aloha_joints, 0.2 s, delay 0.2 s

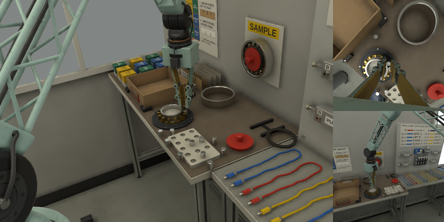R joints -42 48 96 0 36 3, 643 549 70, 0 0 -100, 63 -78 0, 16. Torso joints 153. Camera 197 -421 646, 30 81 -50, 91 -40 -11
[-0.731, 0.836, 1.681, 0.000, 0.628, 0.055, 0.09, 0.153]

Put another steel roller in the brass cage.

[-0.731, 0.840, 1.680, 0.001, 0.627, 0.054, 0.16, 0.153]
